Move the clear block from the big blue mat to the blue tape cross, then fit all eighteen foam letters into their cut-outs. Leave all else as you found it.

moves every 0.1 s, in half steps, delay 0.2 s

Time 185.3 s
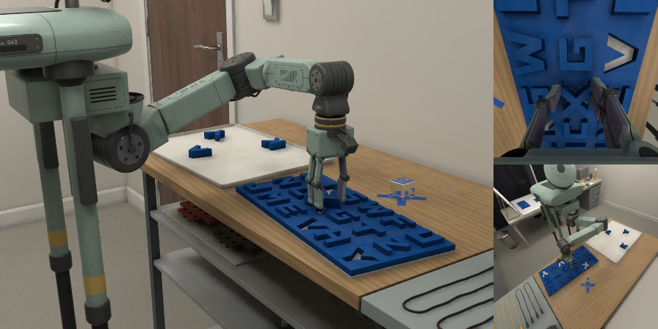C517 R542618564500600500409500458050e497567642

R500502500
hold
hold
R500500502
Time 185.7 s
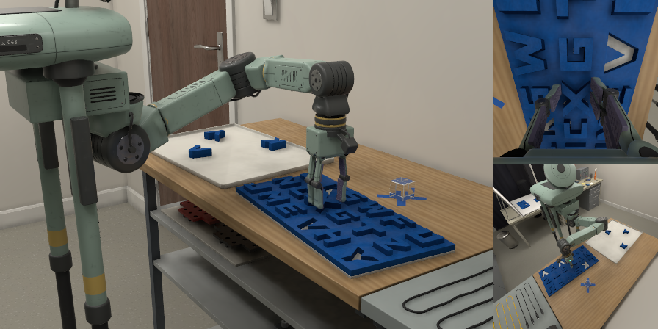C517 R542618564500600500409500458050e497567642

hold
R498500500
R499500496
R501502494
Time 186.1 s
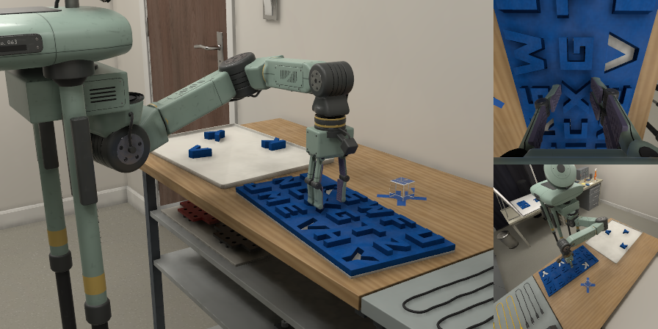C517 R542618565500600500409500458050e497567643

R503502497
R503500503
R501500504
R499502504
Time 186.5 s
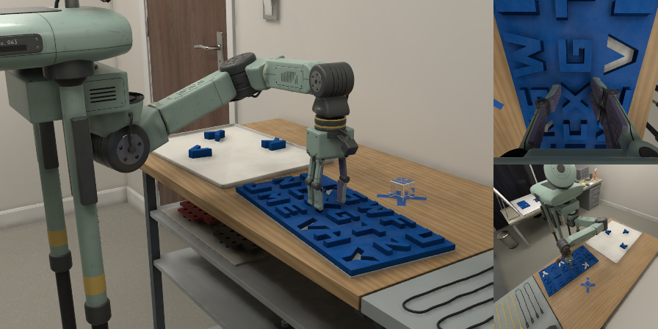C517 R542618564500600500409500458050e498567642

R498504502
R498508500
R500510498
R500512498
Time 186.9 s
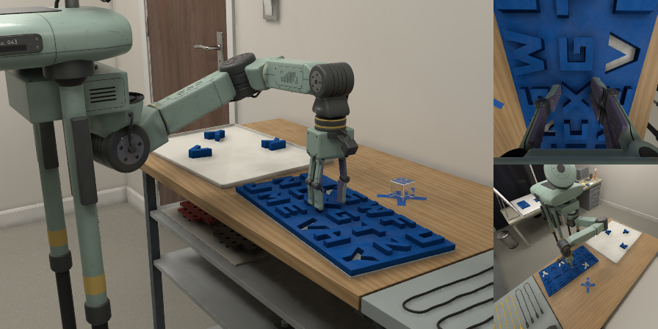C517 R542618564500600500409500458050e497567643

R500512498500500500509
hold
hold
hold
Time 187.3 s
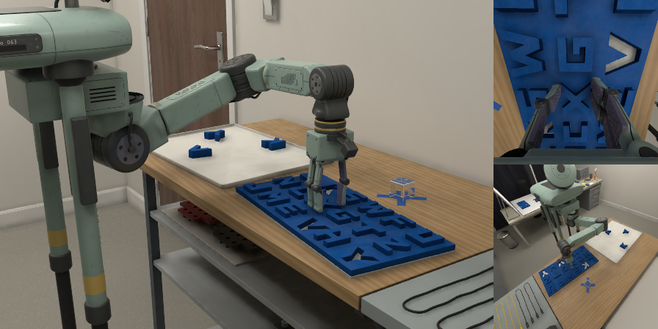C517 R542620564499600500409499458050e498568642

R500500500
hold
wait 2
R500486500
R500474502
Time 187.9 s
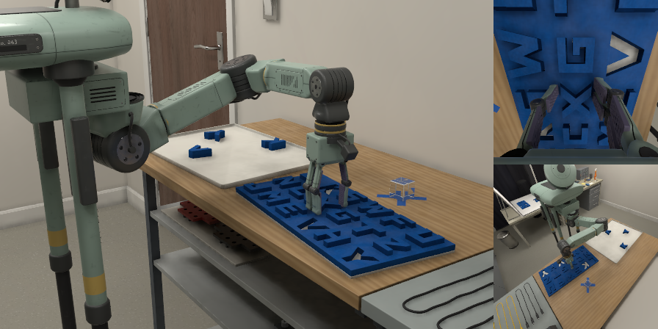C517 R542621564500600500409500458059e498568643

R498468508
R498468520500500498504
R494470546500498500500
R488470573500496500500
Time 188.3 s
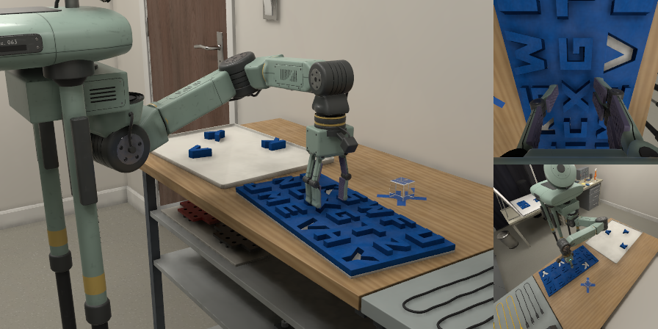C517 R542617564500600500409500458059e497566643

R484480599500496500500
R480490618502496500500
R478498624502496502500
R480500629500496502500e421524569
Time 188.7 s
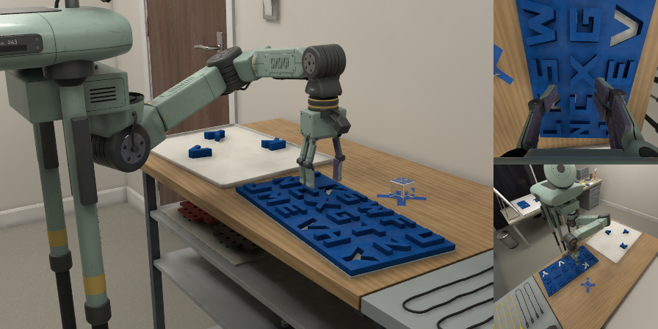C517 R539610579501600500410500456063e488565653

R480500629500496500500e421528562
R480500629502496500500e416516553
R478500624502496500500e409488539
R478500626502494500500e413488532
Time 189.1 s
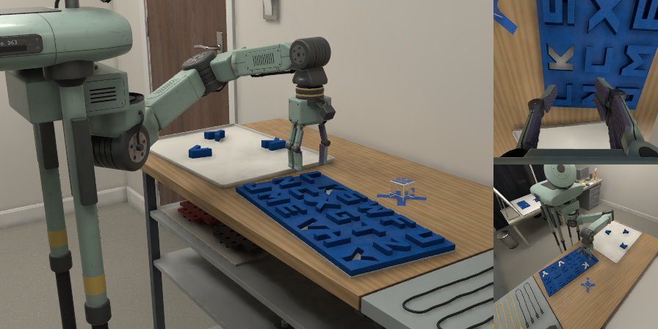C517 R535610603500600499411500454063e470569668

R478500628e422502528
R480502627500496502500
R480502629500494502500e433492514
R480500627e439482507
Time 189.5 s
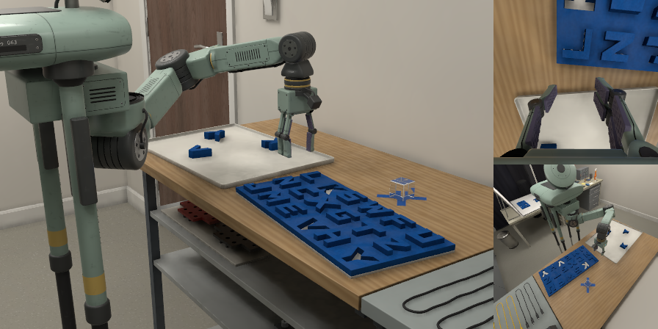C517 R530610634501600500413500451063e452569675

R480498625502496498500e449494507
R480500629502494498500
R478502624
R479504622502496500500
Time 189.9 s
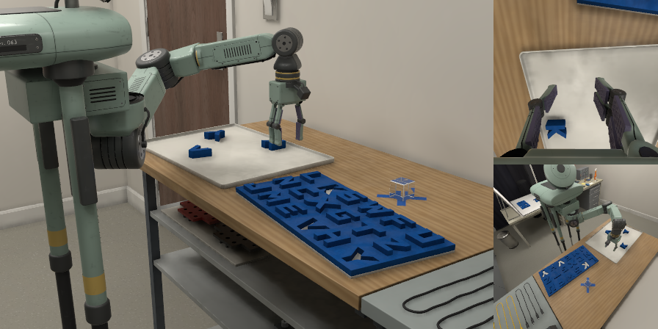C517 R526610658500600499414499449063e439568678

R483506603502496500500
R488510581502496500500
R493512552
R495514530
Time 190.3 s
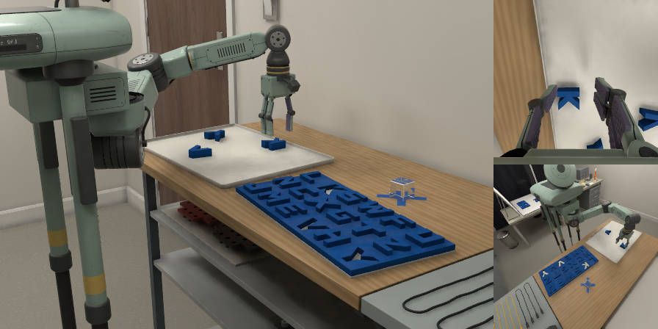C517 R521611687500600499416500446063e434571679

R499508512
hold
hold
hold
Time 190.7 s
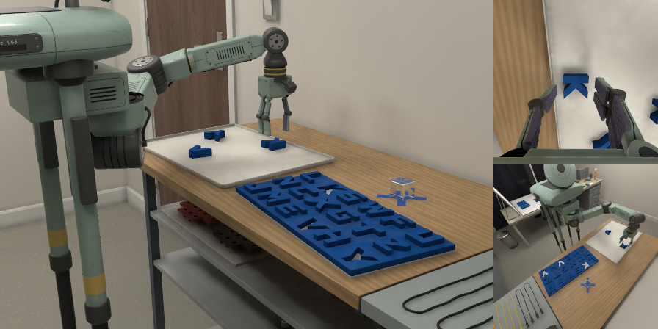C517 R520613694500600500417500445063e433572680

hold
R500520498
R500540498
R500542500
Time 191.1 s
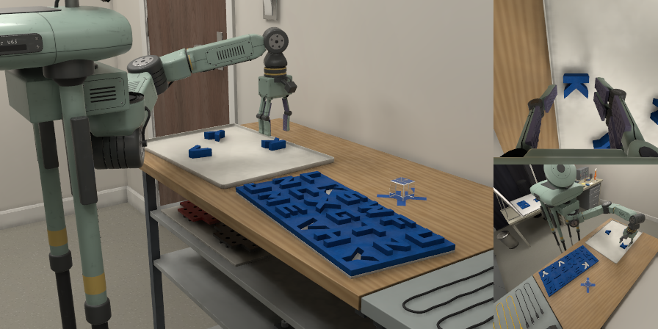C517 R520613695500600500417500445063e433572680

R500528500
R500514498
R500504500
hold
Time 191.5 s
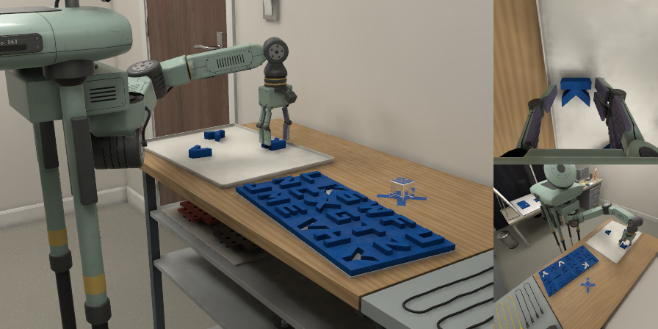C517 R520621694500600500417500445063e432576681

R500498500500500500475
hold
hold
hold
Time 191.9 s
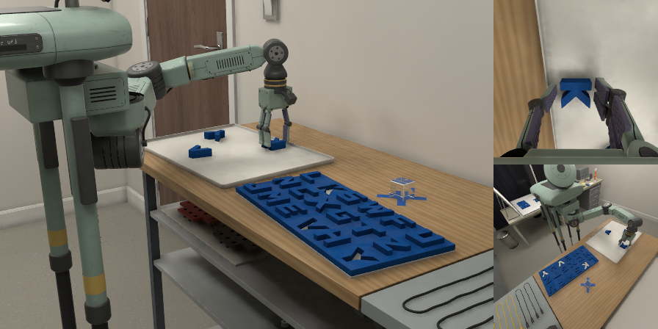C517 R520621694500600500417500445062e432576681

hold
hold
hold
hold
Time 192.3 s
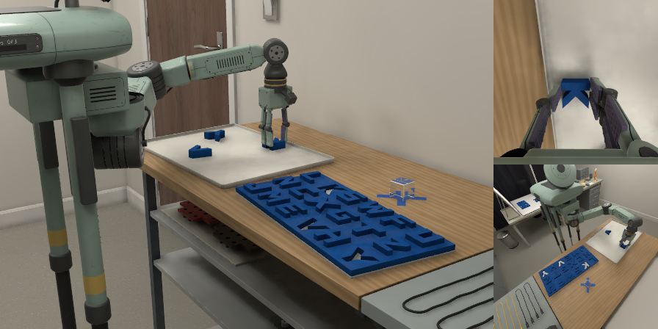C517 R520621694500600500417500445047e432576681

hold
R500500500
R500494500
R500480500
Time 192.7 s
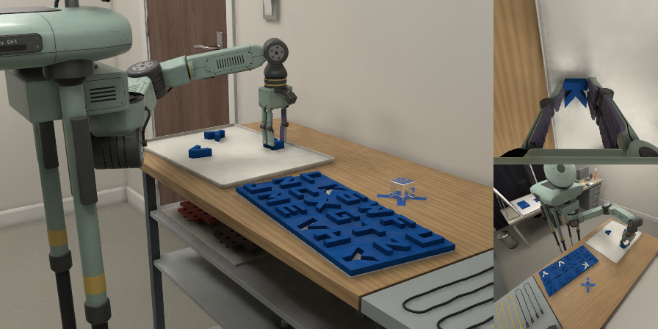C517 R520621694500600500417500445039e432576681

R500468500
R500466500
R500474500
R500486500
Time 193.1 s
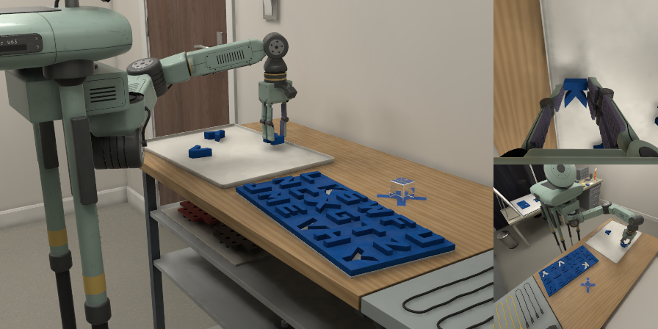C517 R520616694500600500417500445039e433574680

hold
hold
R501494494500490500500
R506488483500480500500
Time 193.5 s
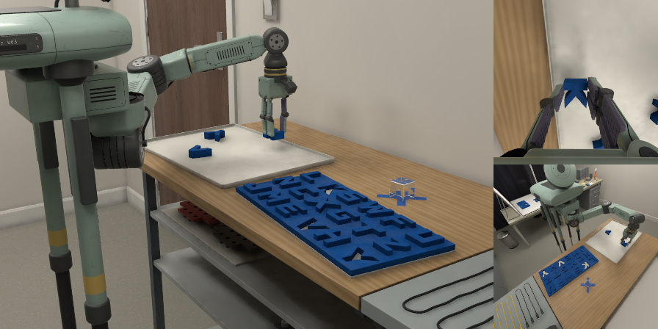C517 R520613694500600500417500445039e433572680

R510486465500468500500
R513490452500456500500
R518494438500446500500
R520494427500436500500
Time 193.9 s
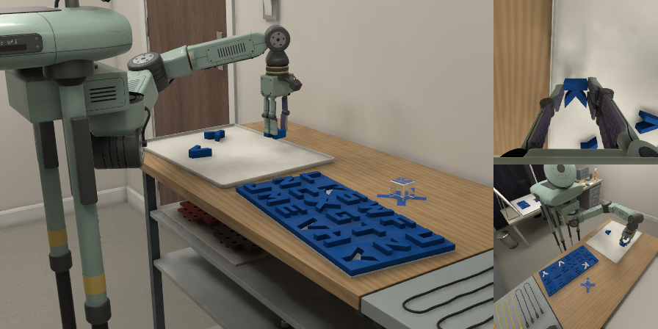C517 R521611690500600500425500433039e434570679

R521498423500432500500
R522498421498430500500
R524500421498430500500
R523500423500432500500
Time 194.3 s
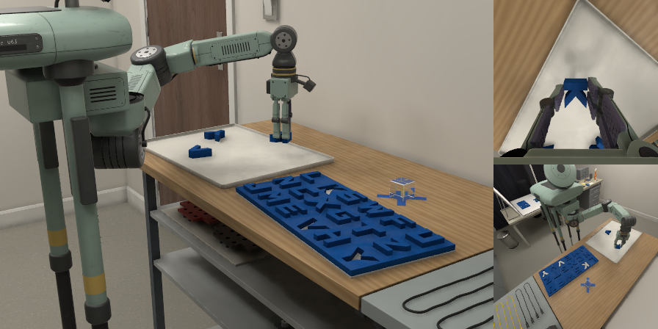C517 R526610673500600501468501405039e437566677

R521500423500432500500
R522500421498430500500e532498493
R522500421498430500500e534502493
R521500423500430500500e543504491
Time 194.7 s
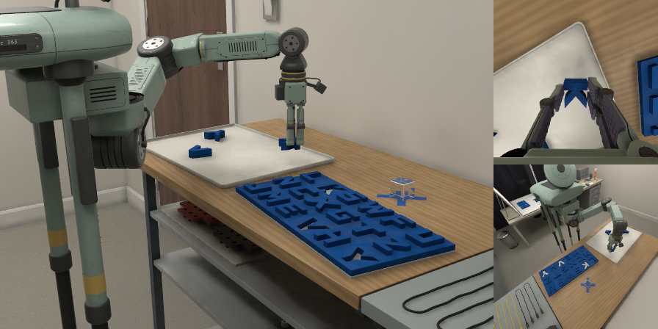C517 R530610659500600501511501401039e442560674

R521498423500430500500e543502489
R521500423498432500500e542494485
R523500423498432500500e546502486
R522500421500430500500e551502483
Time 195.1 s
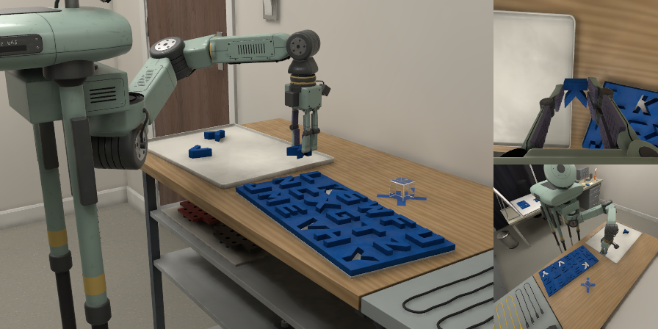C517 R535610640500600500564500423039e451560672

R522502421500430500500e553510483
R521500423500432500500e552500477
R523500423498432500500e553502475
R523502423500430500500e553502473
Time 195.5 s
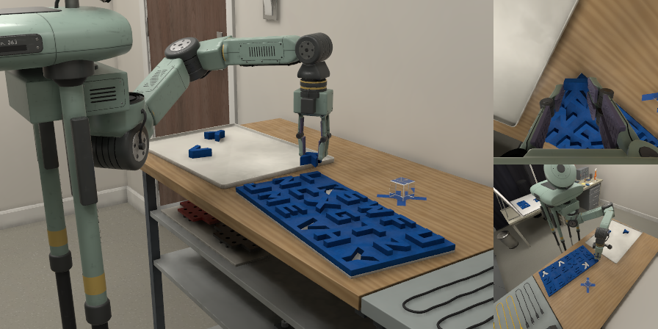C517 R540610623500600500594500465039e461560669

R522506421500430500500e551494466
R521510423500432500500e543482462
R516516438498440498500e534484467
R512520457498454498500e526504483
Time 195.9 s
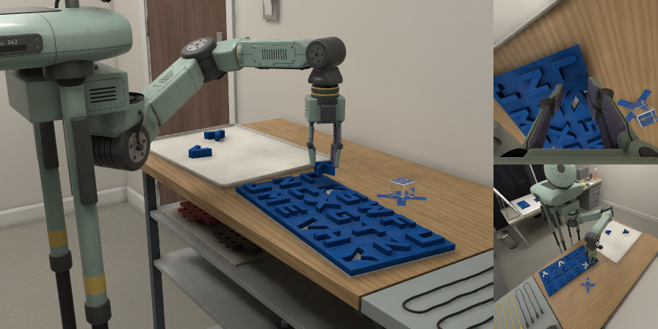C517 R545611606499600500599500515039e473560662

R507524477498474500500e521524497
R502522490500490500500e516528503
R500512500e507518504
hold
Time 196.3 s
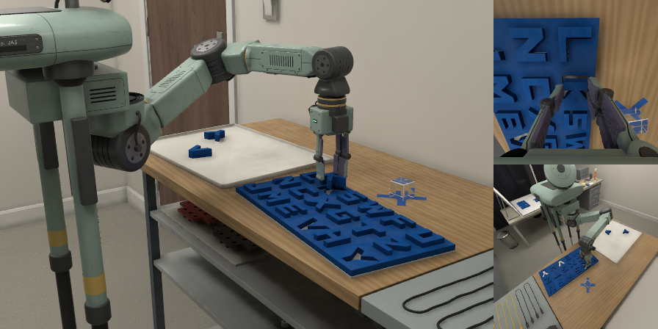C517 R547616598500600500591500542039e479560658

hold
R500502500
R500504500
R500506502
hold
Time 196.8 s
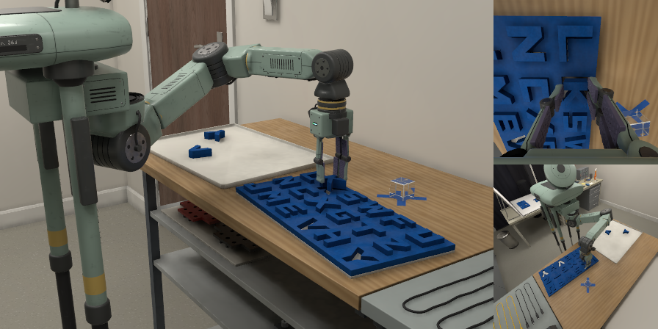C517 R547617598500600500591500542039e480562658

R500502500500498500511
R500502500
hold
hold
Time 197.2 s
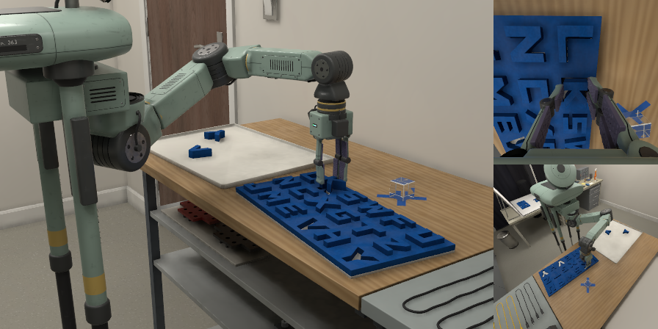C517 R547617598500600500591500543040e480563659

hold
hold
hold
hold
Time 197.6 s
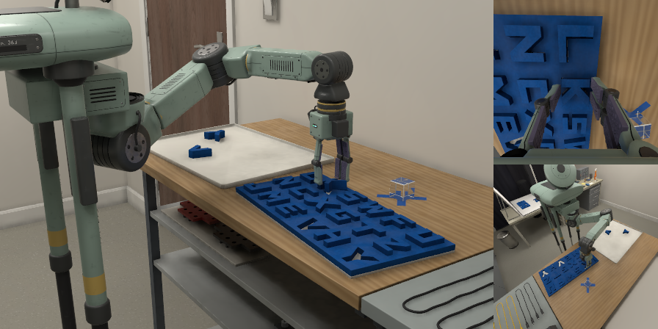C517 R547618598500600500590500543051e480563659

hold
R500502498
R501502496
R502502498
